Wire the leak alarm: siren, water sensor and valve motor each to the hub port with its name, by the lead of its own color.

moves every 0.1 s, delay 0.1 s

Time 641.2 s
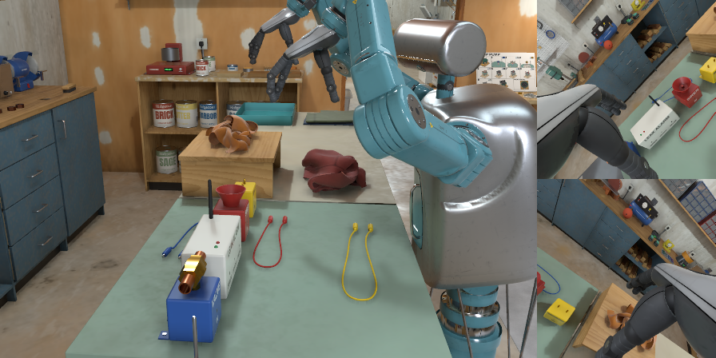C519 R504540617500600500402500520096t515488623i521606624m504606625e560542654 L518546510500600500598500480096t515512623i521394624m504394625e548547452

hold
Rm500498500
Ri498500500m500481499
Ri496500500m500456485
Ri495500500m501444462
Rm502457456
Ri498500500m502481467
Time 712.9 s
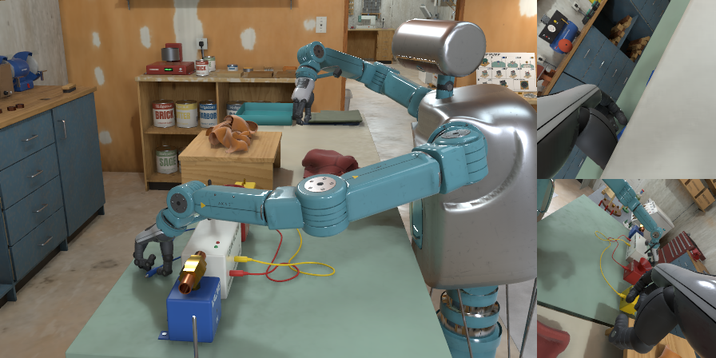C519 R525589637500600500460500409013t517527606i518566608m506543574e593563691 L436645513495599491588500452007t517469607i518437608m506457574e525591477

Lt500499500i500505500
Lt500498500i500505500
Lt500497500i500505500
Lt500500499i500501499
Lt501493495i501508495m500500498
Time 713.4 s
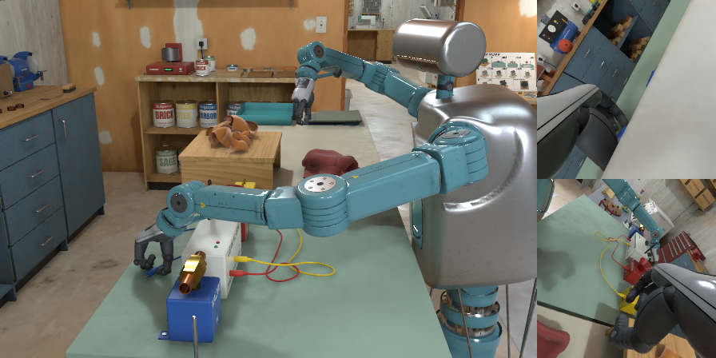C519 R525589637500600500460500409013t517527606i518566608m506543574e593563691 L436645513495599491588500452003t517467607i518442608m506456574e525591477

Lt502485491i503514490m500500497
Lt503481489i504517488m500500497
Li504516489m500500497
Lt503482490i504518488m500500497
L501495500i504518489m500500497
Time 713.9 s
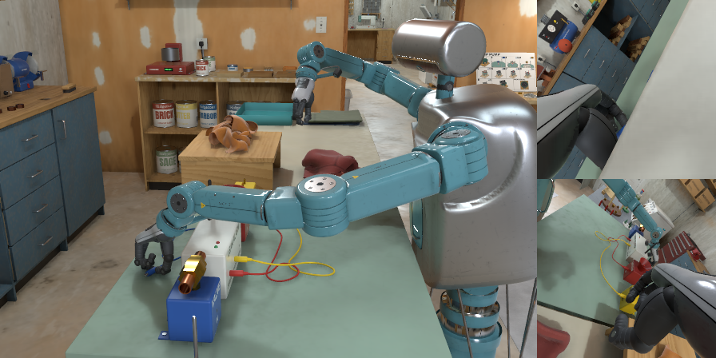C519 R525589637500600500460500409013t517527606i518566608m506543574e593563691 L436645513495599491588500452000t518465605i519444607m506456571e525591477

L501483500500501500500m500500497
L501468500501504500500i504518488m500500497
L500456500501510499500
L504450500501515499500m500500497
L512449501501517499500
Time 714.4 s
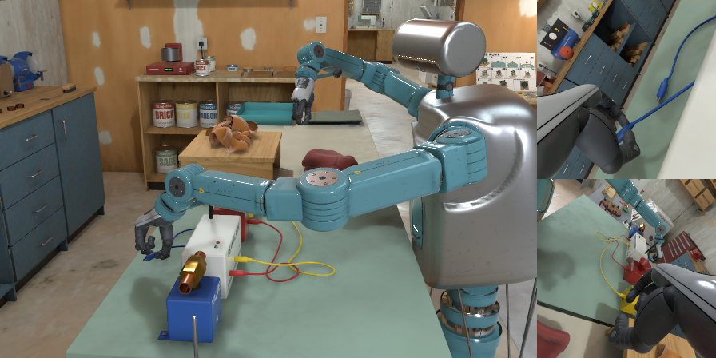C519 R525589637500600500460500409013t517527606i518566608m506543574e593563691 L437633513495600492584500446000t518465605i519444608m506456566e525586476

L524457500501517499500e508483480
L538472500501516499500m500499498e515491468
L548487500501516498500e521499462
L553496500501517498500
L554500499501517498500
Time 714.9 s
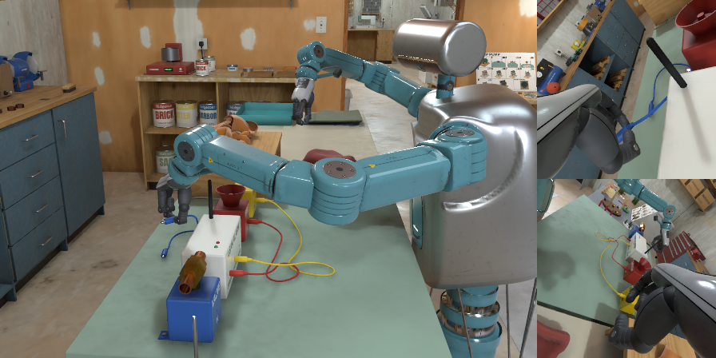C519 R525589637500600499460500409013t517527606i518566608m506543574e593563691 L452615514493600495564501423000t518465605i519444608m506455563e531580464

L554501497501517498500
L553501496501517498500
L553502495500516497500
L553502499500516497500
L552501509501517497500e519496484
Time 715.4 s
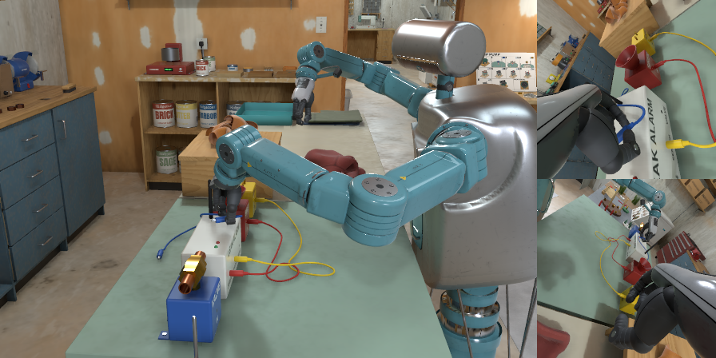C519 R525589637500600499460500409013t517527606i518566608m506543574e593563691 L480614513494600498537500407000t518465605i519444608m506455563e544582447

L544506520501517497500
L525516531500517498500
L507530534500517498500
L494542523500516497500t502481489i504519487
L491545510501515498500
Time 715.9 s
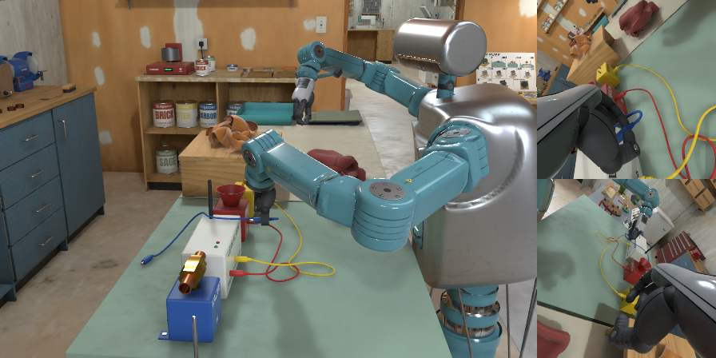C519 R525589637500600500460500409013t517527606i518566608m506543574e593563691 L497621524496600499507500400000t518465605i519444608m506455563e544584448

L493538503501511499500
L496526501500506500500
L498513500
hold
hold
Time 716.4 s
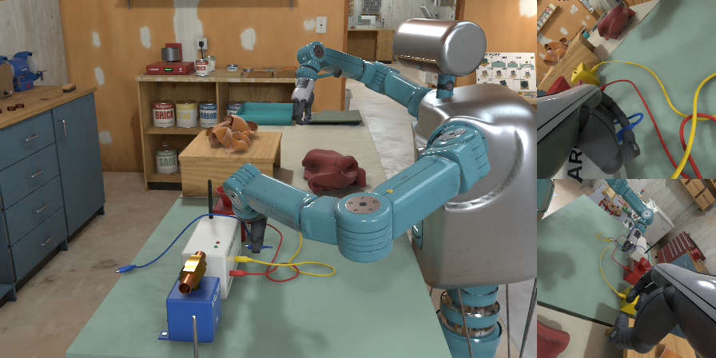C519 R525589637500600500460500409013t517527606i518566608m506543574e593563691 L494638527498600501490500400000t518464605i519444608m506455563e540591453

hold
hold
hold
hold
hold
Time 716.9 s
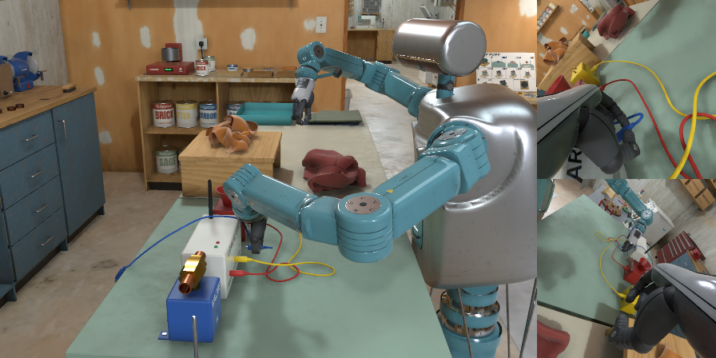C519 R525589637500600500460500409013t517527606i518566608m506543574e593563691 L494638527498600500491500400000t518464605i519444608m506455563e540591453

hold
hold
L497499500
L494498501500499501500
L493498501
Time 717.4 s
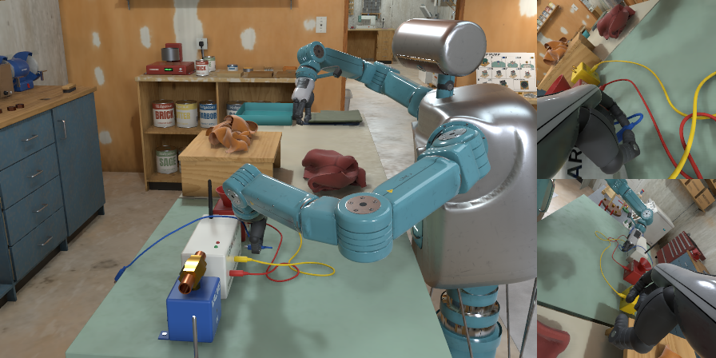C519 R525589637500600500460500409013t517527606i518566608m506543574e593563691 L494637527498600500491500400000t518464605i519444608m506455563e540591454

L494499501
L495499500
L495500500
L495500500
L496499500
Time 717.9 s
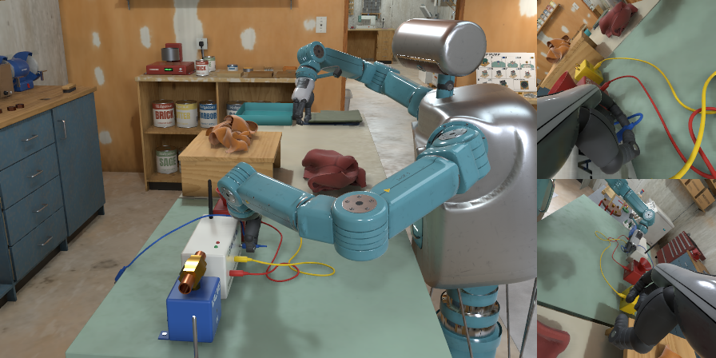C519 R525589637500600500460500409013t517527606i518566608m506543574e593563691 L491637527498600500491500400000t517464605i519444608m506455563e539591455

L496499500
hold
hold
hold
L495500500
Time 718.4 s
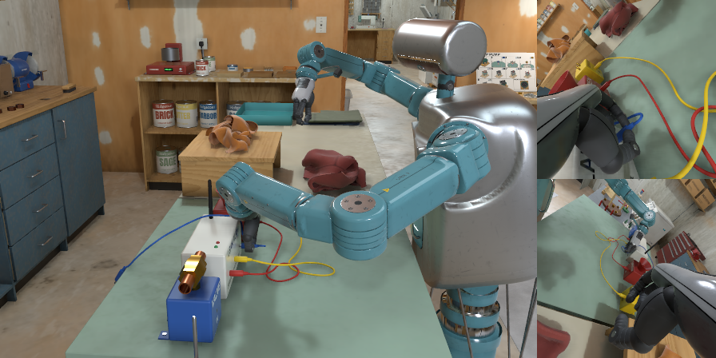C519 R525589637500600500460500409013t517527606i518566608m506543574e593563691 L490637527498600500491500400000t518464605i519444608m506455563e538591456

L492500500
L490500501
L489499500
L491500500e496496503
L491500499
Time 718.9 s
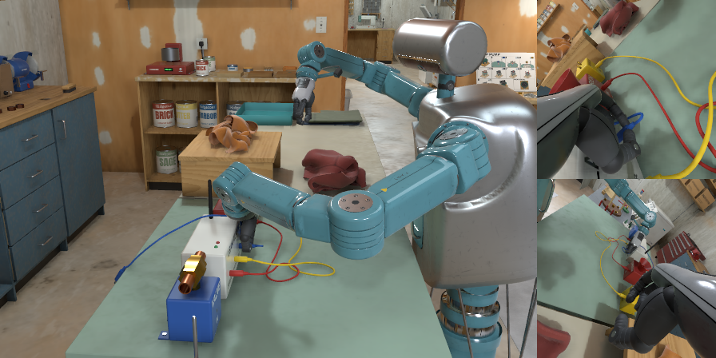C519 R525589637500600500460500409013t517527606i518566608m506543574e593563691 L488637527498600500491500400000t519465605i519444608m506455563e537592457

hold
hold
L496499500
L500499500
L503499499
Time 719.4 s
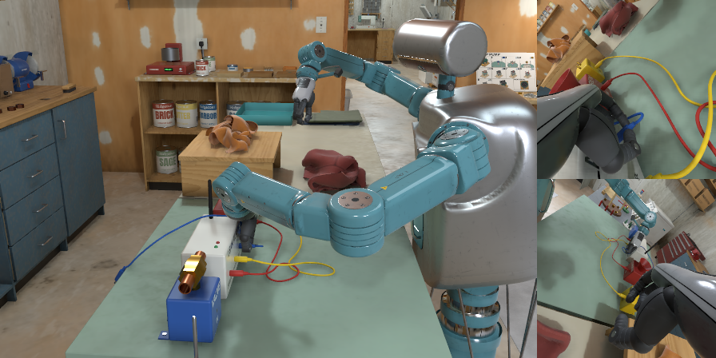C519 R526589637500600500460500409013t517527606i518566608m506543574e593563691 L488637527497600500491500400000t519465606i519444608m506455563e537591457

L505499499
L504500499
hold
L503500500
L503500500500501500500
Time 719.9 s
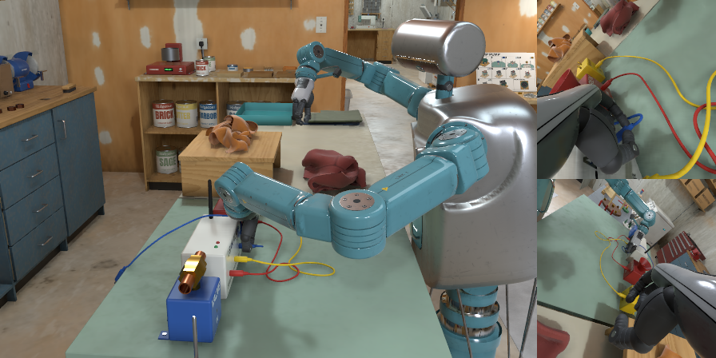C519 R525589637500600499460500409013t517527606i518566608m506543574e593563691 L489637527497600500492500400000t517464606i519444608m506455563e538590455

hold
hold
L501500501
L500500501t503487493i503513491m500500502
L499499501t501498499i500500497m500500506
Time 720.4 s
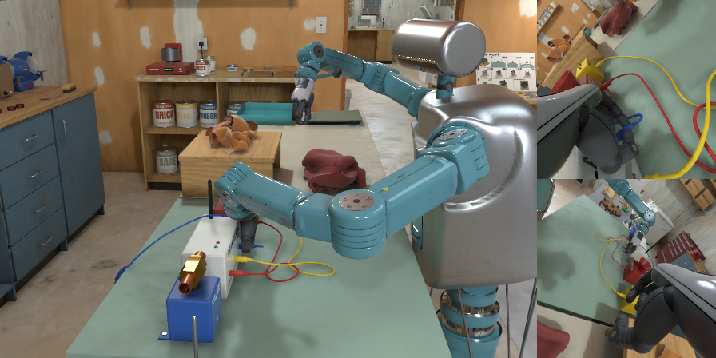C519 R525589637500600500460500409013t517527606i518566608m506543574e593563691 L489637527497600500491500400000t517464606i519444608m506455563e538591456

Lt501506500i499491499m500502507
L500500500t501508501i499490499m500501509
Lt500509502i499490500
Lt500505501i500496501m500499505
Lt500501500i500499501
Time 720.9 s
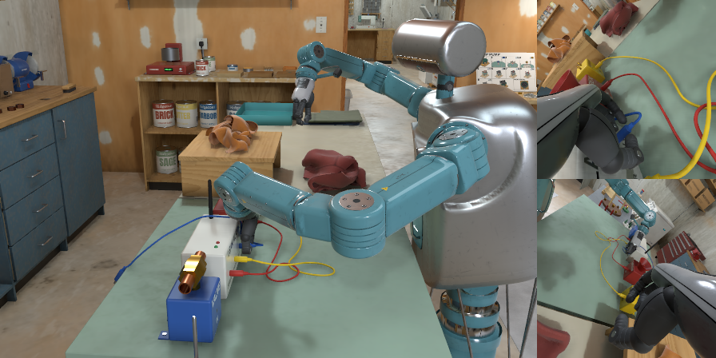C519 R525589637500600500460500409013t517527606i518566608m506543574e593563691 L489637527497600501491500400013t518473607i517433607m506457573e538591456

hold
Lm500500501
hold
L500497500
L502486499i499501500
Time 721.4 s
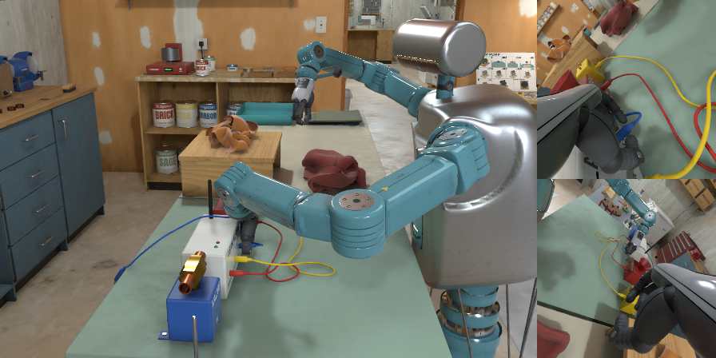C519 R525589637500600500460500409013t517527606i518566608m506543574e593563691 L489637527497600501491500400013t518473606i518433608m506456575e538591456

L504473498500499500500
L503461493500497502500m500500499
L498455488500494504500
L490458480500492505500
L479466475500490506500
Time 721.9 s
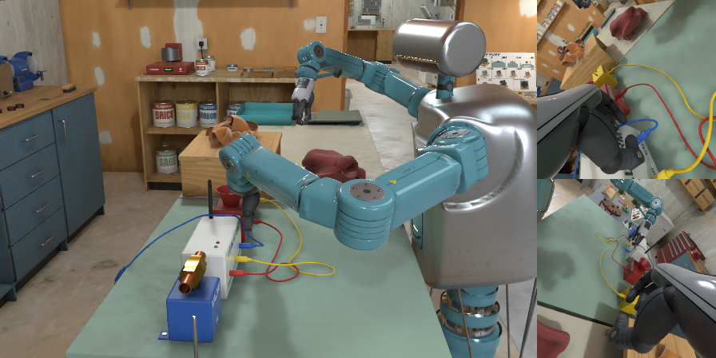C519 R525589637500600499460500409013t517527606i518566608m506543574e593563691 L489619523493600500497500400012t518472606i517434608m506456574e539585453

L467478477500490507500e499487499
L458488483499490507500e493492507
L452496490499490507500e487498515
L450502495499490507500e483500520
L449507498498489507500e482500523
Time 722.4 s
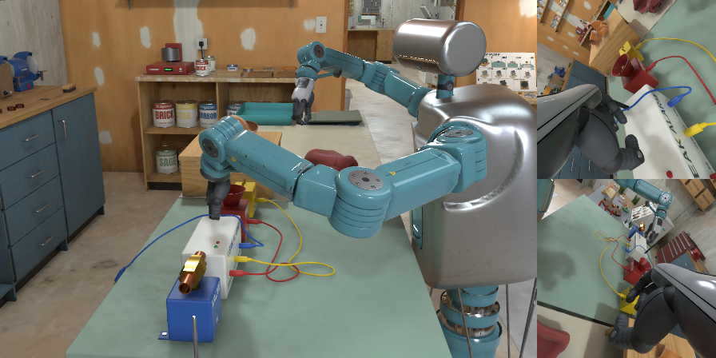C519 R525589637500600500460500409013t517527606i518566608m506543574e593563691 L468611513481598497516500401012t518473606i517434608m506456574e538580454

L449511501498489507500
L450515507498490508500
L453520512498490508500
L455525516497489508500
L459527517497490507500
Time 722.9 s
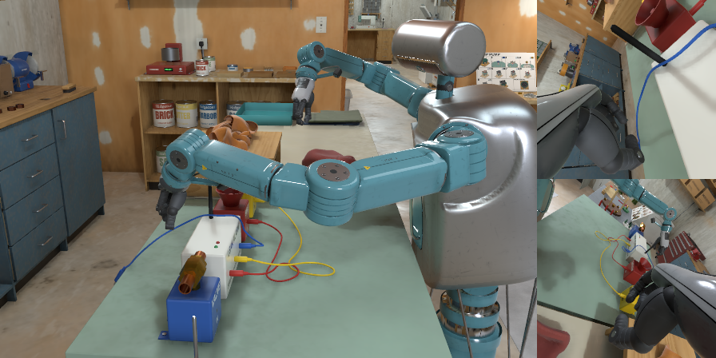C519 R525589637500600500460500409013t517527606i518566608m506543574e593563691 L442618516471595490534500406012t518473606i517434608m506456574e527582469

L470524515498493505500
L481519512498496504500
L491511507
hold
hold
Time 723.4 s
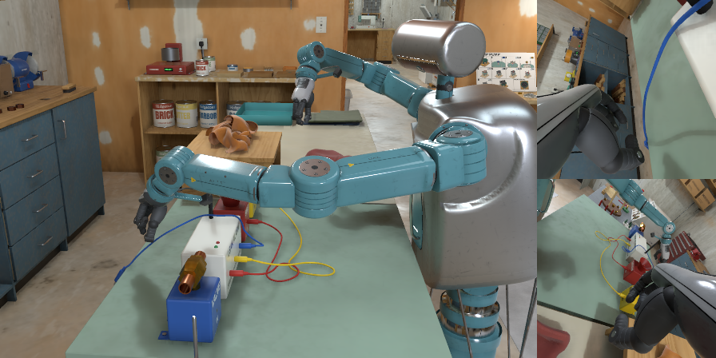C519 R525589637500600500460500409013t517527606i518566608m506543574e593563691 L430627521466593484543500410012t518473606i517434608m506456574e522584485

hold
L499509502500501500500
L498517503
L499519503501501500500
L500516501
L501513500
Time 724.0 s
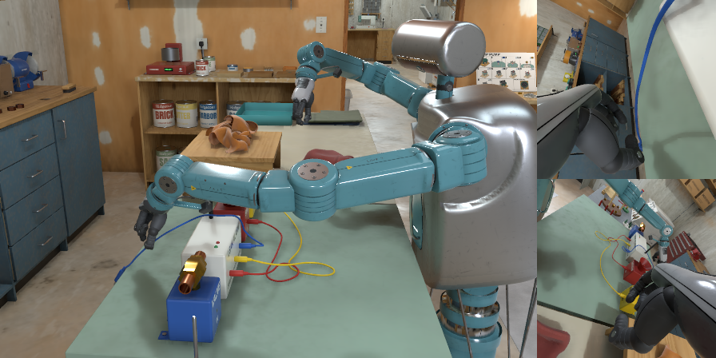C519 R525589637500600500460500409013t517527606i518566608m506543574e593563691 L430632522466593485542500409012t518473606i517434608m506456574e522587487

L500508501
L500504501
hold
hold
L499503505
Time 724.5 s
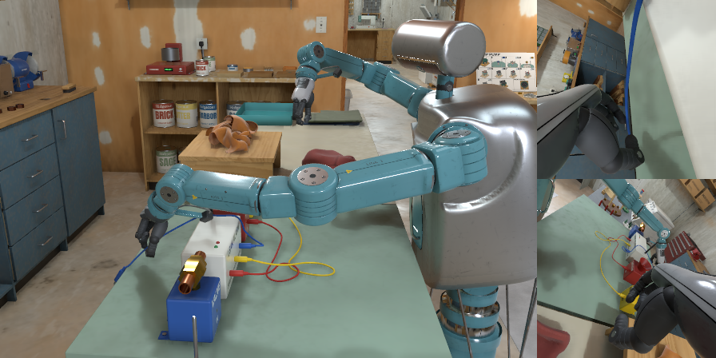C519 R525589637500600500460500409013t517527606i518566608m506543574e593563691 L430636522466593485541500409012t518473606i517434608m506456574e522589487

L498505509
L499504508
hold
hold
hold
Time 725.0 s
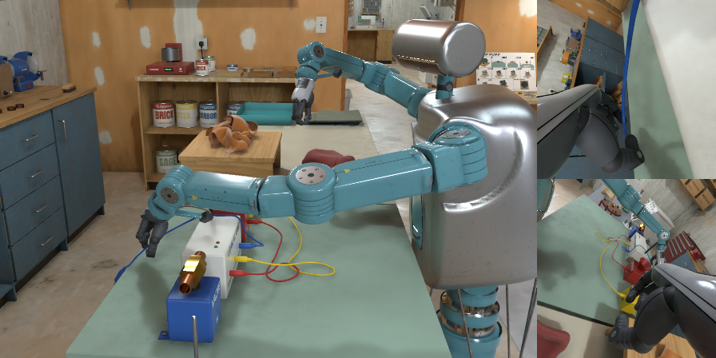C519 R525589637500600500460500409013t517527606i518566608m506543574e593563691 L430638525466593485541500409012t518473606i517434608m506456574e521590490

L500498498
L500497496
L499497497
hold
hold
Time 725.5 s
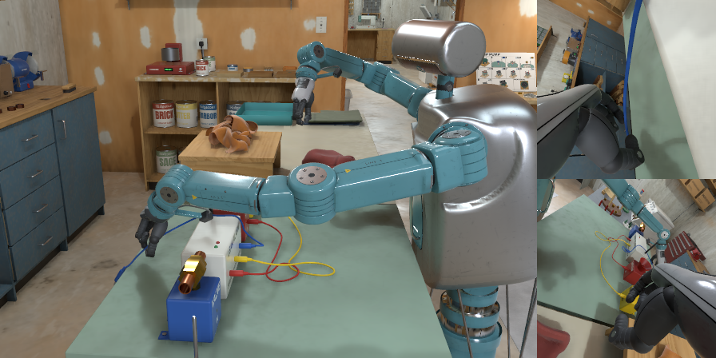C519 R525589637500600500460500409013t517527606i518566608m506543574e593563691 L429637524466593485541500409012t518473606i517434608m506456574e522589489

hold
Lt500497500i501503500
Lt500495500i501505500
Li501505500
Li500505500
Lt500498500i500505500
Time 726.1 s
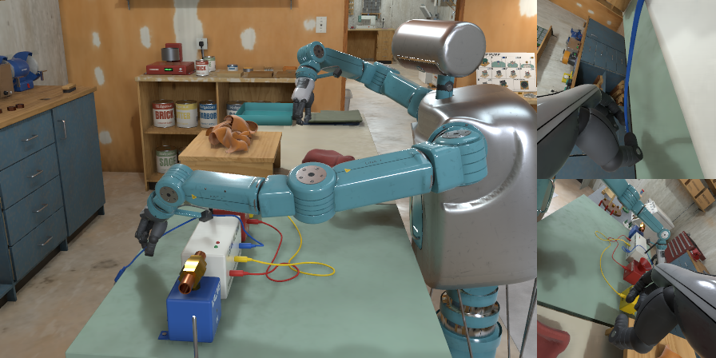C519 R525589637500600500460500409013t517527606i518566608m506543574e593563691 L429637524466593485541500409006t518468607i518438608m506456574e521589489

Li501505500
Lt500498500i501505500
Lt500497500i501505500
Lt500497500i500505500
Lt500497500i500505499
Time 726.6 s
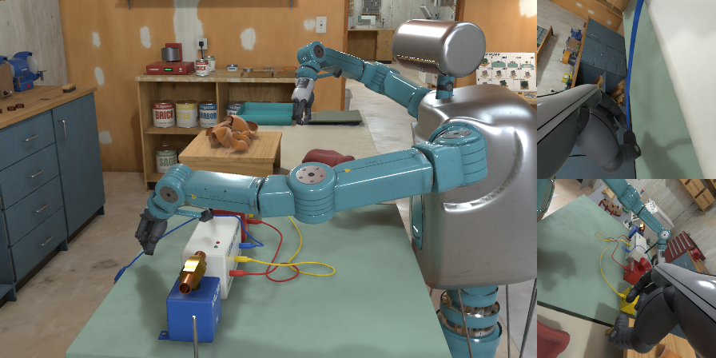C519 R525589637500600500460500409013t517527606i518566608m506543574e593563691 L429637524466593485541500409000t518465607i519446608m506456574e521589489

Lt500497500i501505499
Lt500496499i501505498
Lt500495499
Lt500498499i500501499
Lt500492496i501508495m500500499
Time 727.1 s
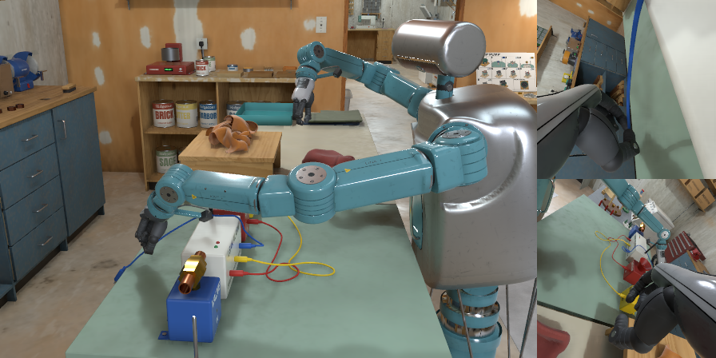C519 R525589637500600500460500409013t517527606i518566608m506543574e593563691 L429637524466593485541500409000t518463607i519449609m506457574e521589489

Lt502485490i503514489m500500497
Lt503479486i504519484
Lm500500497
Lm500500497
Lm500500497
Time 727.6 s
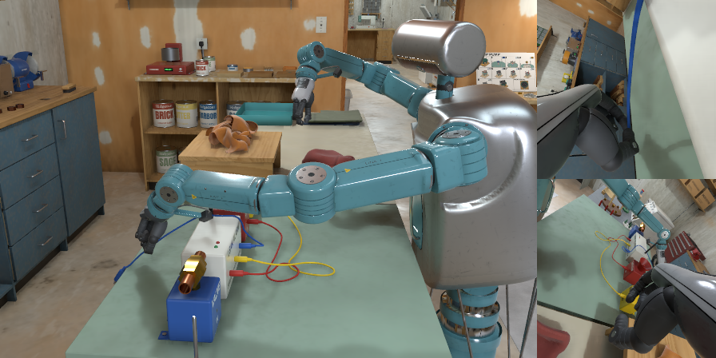C519 R525589637500600500460500409013t517527606i518566608m506543574e593563691 L429637524466593485541500409000t518462607i519449608m506456571e521589489

Lm500500497
Lm500500497
Lm500500497
Lm500500497
L501495500m500500497
L502484500
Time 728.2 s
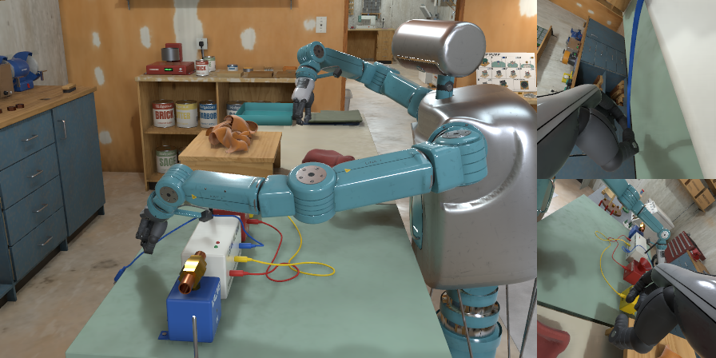C519 R525589637500600500460500409013t517527606i518566608m506543574e593563691 L429637524466593485541500409000t518462607i519449608m506456565e521589489

L505471499500500499500m500499498e500484489
L509461496e502480482
L513457492500500499500e504480477
L515458489501500499500
L517460487501500498500
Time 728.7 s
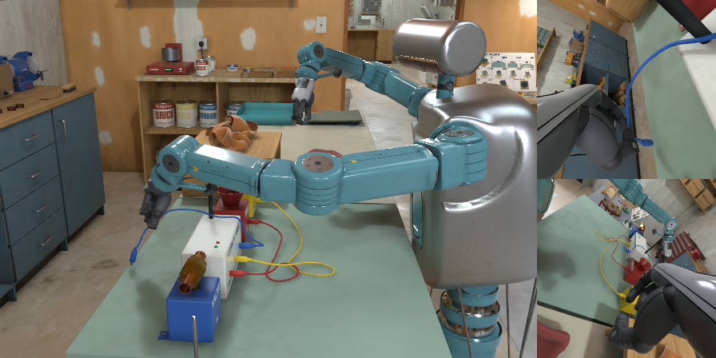C519 R525589637500600499460500409013t517527606i518566608m506543574e593563691 L434619522467593485541500409000t518462607i519449608m506455563e523582482

L520461484
L523463482500499498500
L526467480501499498500
L528471479
L530476477
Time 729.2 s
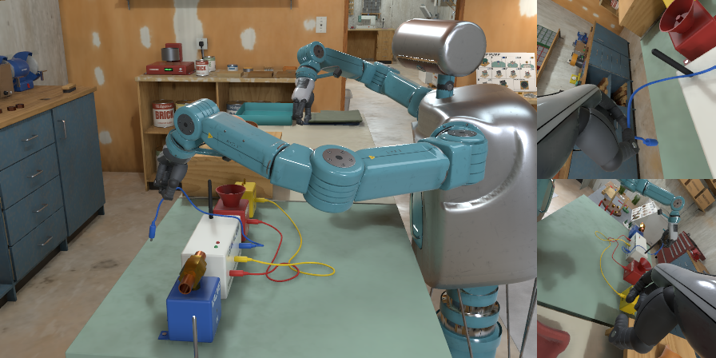C519 R525589637500600499460500409013t517527606i518566608m506543574e593563691 L446600513469594486542500409000t518462607i519449608m506455563e528575468

L534482477501500498500e522492468
L537488477e524495468
L539493476500500498500
L540498475500500498500
L541500475501500498500
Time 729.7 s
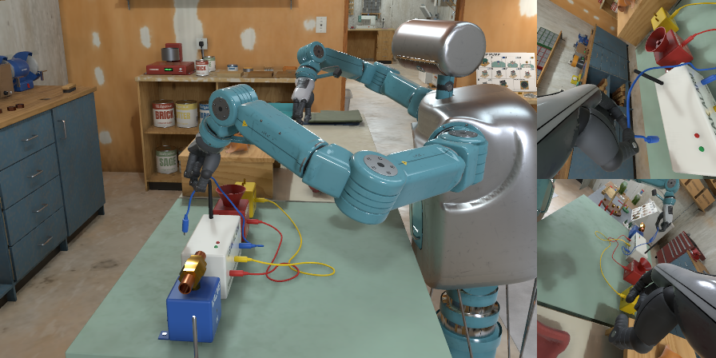C519 R525589637500600499460500409013t517527606i518566608m506543574e593563691 L465592500471595486543500410000t518462607i519449608m506455563e541573450

L540501475501500498500
L539502475501500498500
L538504475501499498500
L538507474
L536512474501500498500
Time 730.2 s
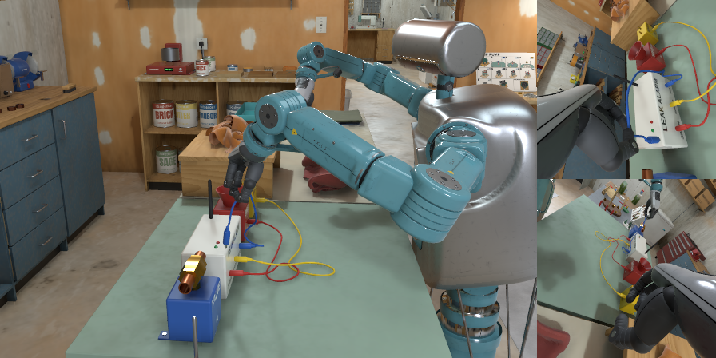C519 R525589637500600499460500409013t517527606i518566608m506543574e593563691 L487594487473595487544500410000t518462607i519449608m506455563e561574436

L532518473
L528523473500500498500
L525527473500500498500
L522531473501500498500e535499495
L519529476501500498500
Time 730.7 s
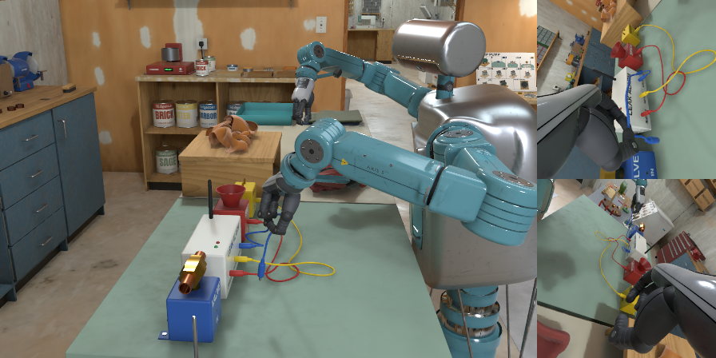C519 R525589637500600499460500409013t517527606i518566608m506543574e593563691 L503605473475596488544500410000t518462607i519449608m506455563e584572429

L515522481
L510514488
L505506494
hold
hold
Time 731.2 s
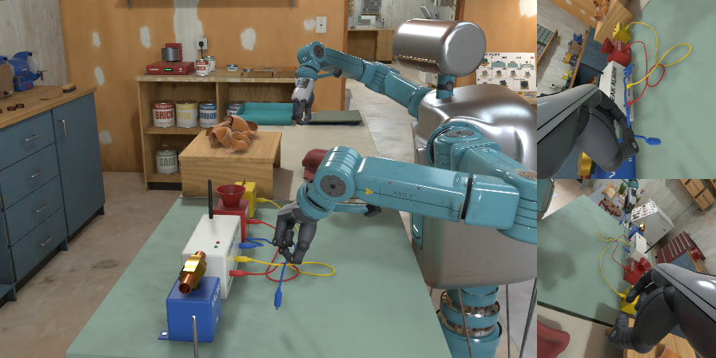C519 R525589637500600499460500409013t517527606i518566608m506543574e593563691 L508613466476596489544500410000t518462607i519449608m506455563e595572428

L499500500
hold
hold
hold
L502506505500498500500
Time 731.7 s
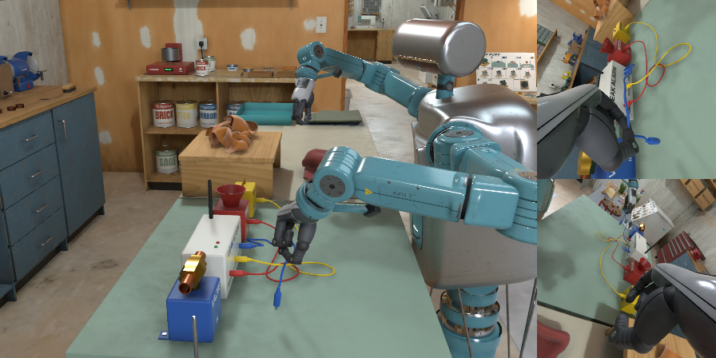C519 R525589637500600500460500409013t517527606i518566608m506543574e593563691 L508613466477597488544500410000t518462607i519449608m506455563e595572428

L504512510500496500500
L506517515500494500500
L508520518500492500500
L512520519500492500500
L514519519501493500500
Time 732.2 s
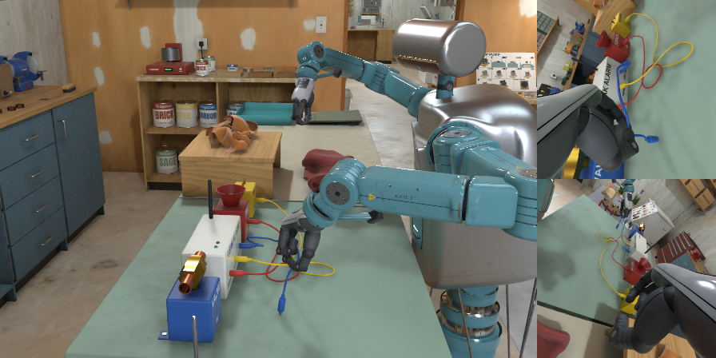C519 R525589637500600500460500409013t517527606i518566608m506543574e593563691 L511621473478597486553499415000t517462607i519449608m506455563e597571428

L515520518501493500500
L514522516500492500500
L513524514500492500500
L512525513500492500500e497505500
L511526511500492500500
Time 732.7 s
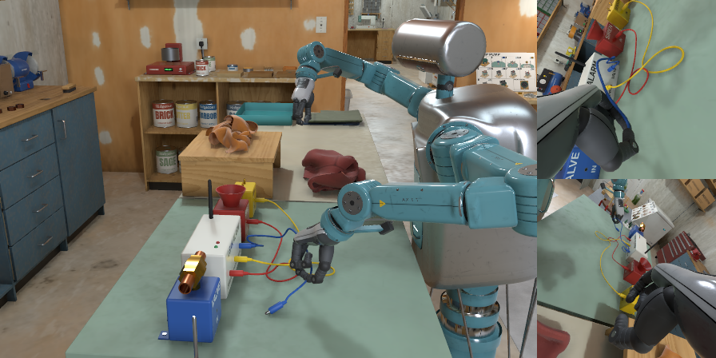C519 R525589637500600500460500409013t517527606i518566608m506543574e593563691 L519633481480597483564500423000t517462607i519449608m506455563e598569428

L508526509500493500500
L506522506500494500500
L504517504500496500500
L502509502500498500500
hold
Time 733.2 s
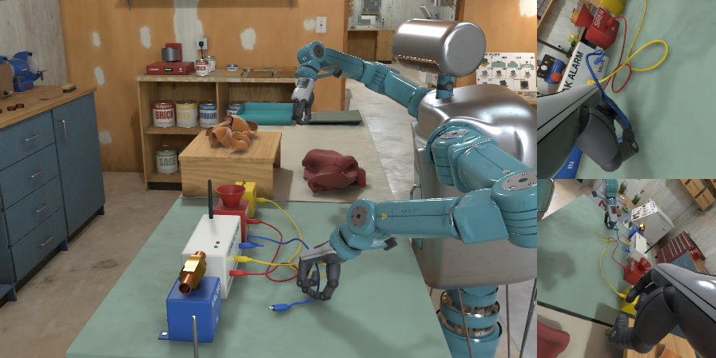C519 R525589637500600500460500409013t517527606i518566608m506543574e593563691 L522644485482597481572500430000t517462607i519449608m506455563e595572428

hold
hold
Lt503481487i504518486
Lt502489492i502508492m500500502
Lt500503498i499493498m500501504
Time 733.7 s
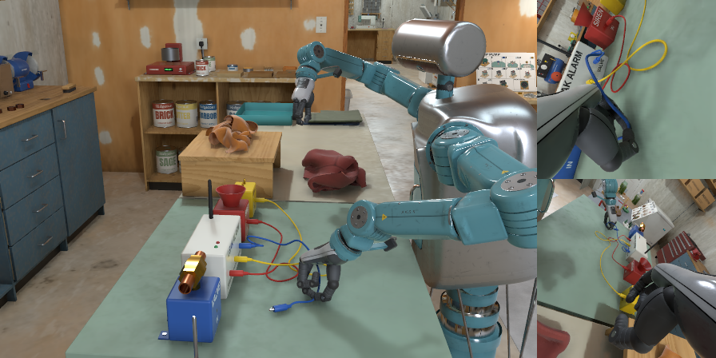C519 R525589637500600500460500409013t517527606i518566608m506543574e593563691 L522644485482597481572500431000t517462607i519449608m506455563e595573428

Lt500510500i498485500m500501510
Lt500512501i498484500
Lt500511502i498488501m500500506
Lt500504500i499496500
Lm500500502
